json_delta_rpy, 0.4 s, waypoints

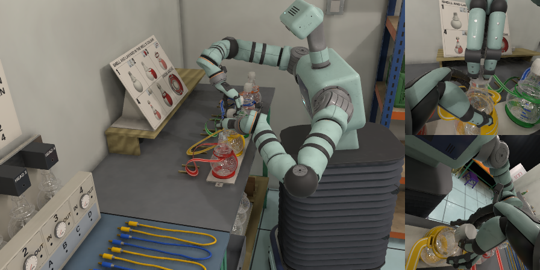R 415 54 981, 0 0 -100, -70 71 0, 28, tips 13 18 104, 21 58 105, 5 59 105. L 416 59 918, -12 -76 -64, -97 23 -8, 66, tips 13 0 105, 20 -78 106, 5 -78 105. Base. Camera 486 1394 1596, 3 -88 -47, -100 -1 -5

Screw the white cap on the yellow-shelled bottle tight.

{"right": {"position": {"x": 0.6, "y": -0.1, "z": -4.0}, "grip": 0.17, "thumb": {"thumb_x": 1.0, "thumb_y": 21.0, "thumb_z": -6.0}, "index": {"index_x": -1.3, "index_y": -9.9, "index_z": -2.0}, "middle": {"middle_x": -0.3, "middle_y": -9.6, "middle_z": -3.2}}, "left": {"position": {"x": -0.5, "y": 0.1, "z": -0.2}, "grip": 0.67, "thumb": {"thumb_x": 0.0, "thumb_y": -5.4, "thumb_z": -0.1}, "index": {"index_x": 0.0, "index_y": 6.6, "index_z": 0.0}, "middle": {"middle_x": 0.0, "middle_y": 8.2, "middle_z": 0.0}}, "base": {"forward": 0.1, "left": 0.3, "turn_left": 0.0}}
